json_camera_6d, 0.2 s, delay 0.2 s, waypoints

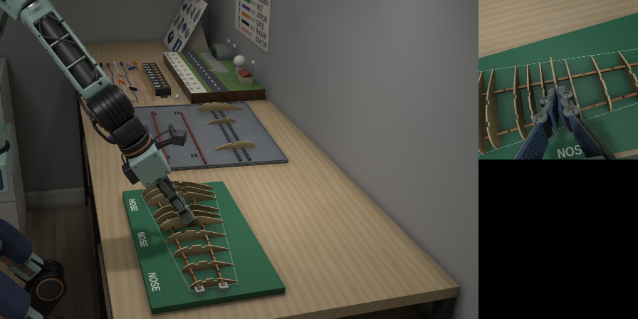R -113 113 1235, 45 74 50, 29 41 -87, 2. Base. Camera 1537, 3 -91 -42
{"arm": {"position": [-0.113, 0.113, 1.235], "rotation": [0.847, -0.530, 0.033, 0.288, 0.407, -0.867], "gripper": 0.002}, "base": [0.000, 0.000, 0.000]}

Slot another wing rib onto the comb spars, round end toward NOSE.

{"arm": {"position": [-0.113, 0.117, 1.237], "rotation": [0.848, -0.529, 0.033, 0.288, 0.407, -0.867], "gripper": 0.000}, "base": [0.000, 0.000, 0.000]}
